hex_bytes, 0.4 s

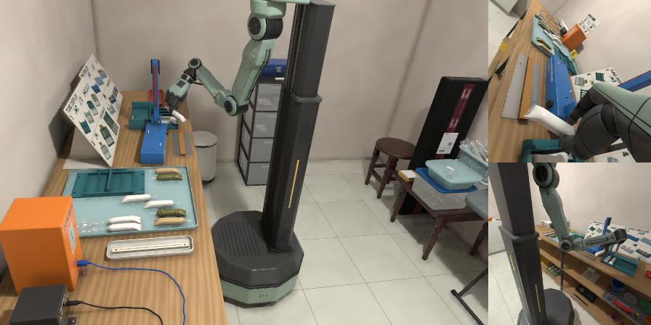R -303 728 1757, -33 94 -5, -34 -17 -92, 7, tips 20 39 148, 21 76 150, 8 54 75, -13 51 67. Base. Camera 836, 5 50 87, 100 -9 0

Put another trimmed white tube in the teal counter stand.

4AA60294085F8D16D9FFF800800800800800800800800800800800800800800800
